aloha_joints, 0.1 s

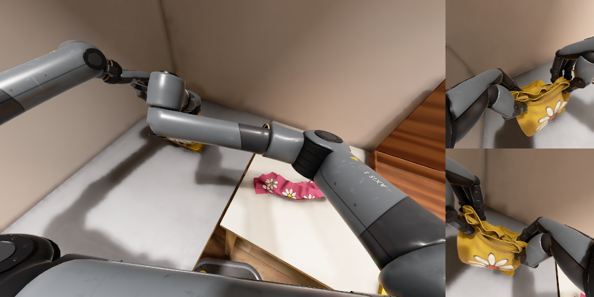R joints 72 8 -65 90 27 -97 112, 561 190 992, 14 27 -95, 93 -38 3, 3, tips 15 38 122, 24 58 125, 6 58 125, -13 52 121. L joints 42 86 -35 105 104 -52 10, 598 295 1014, -8 -30 -95, -93 37 -4, 3, tips 18 -35 124, 24 -54 125, 6 -55 125, -13 -49 121. Torso joints 623. Base. Camera 125 8 1372, 62 7 -78, 11 -99 0
[0.728, 1.505, -0.619, 1.839, 1.817, -0.914, 0.172, 0.03, 0.018, -0.035, 0.124, 0.024, -0.054, 0.125, 0.006, -0.055, 0.125, -0.013, -0.049, 0.121, 1.251, 0.136, -1.142, 1.569, 0.470, -1.701, 1.953, 0.03, 0.015, 0.038, 0.122, 0.024, 0.058, 0.125, 0.006, 0.058, 0.125, -0.013, 0.052, 0.121, 0.623, 0.000, 0.000, 0.000]

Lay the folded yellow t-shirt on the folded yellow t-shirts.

[0.734, 1.491, -0.619, 1.827, 1.823, -0.925, 0.150, 0.00, 0.019, -0.050, 0.118, 0.023, -0.045, 0.121, 0.006, -0.052, 0.122, -0.013, -0.050, 0.121, 1.251, 0.126, -1.140, 1.557, 0.473, -1.712, 1.963, 0.00, 0.018, 0.051, 0.118, 0.024, 0.049, 0.122, 0.006, 0.053, 0.123, -0.013, 0.052, 0.121, 0.623, 0.000, 0.000, 0.000]
